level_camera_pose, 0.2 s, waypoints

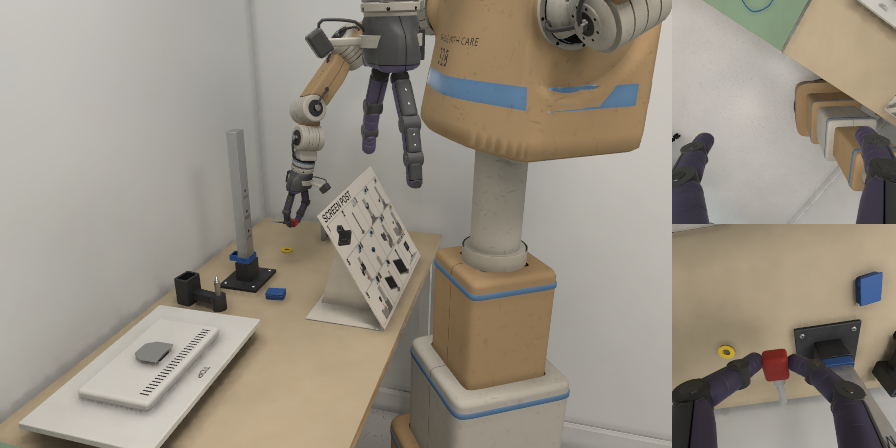R -132 538 1425, -23 97 5, -48 -6 -87, 20, tips 0 -27 145, 0 10 147. L 55 157 612, 0 100 0, -25 0 97, 126, tips 0 75 146, 0 -74 147. Base. Camera 1447, -1 36 93, 100 3 0
R467634606477597505452494413020t500500500i500500500 L514539403500600500475500597126t500500500i500500500 B500500500

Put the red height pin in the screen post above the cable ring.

R460634590476597506452493412004t500509498i500488495 B500501500
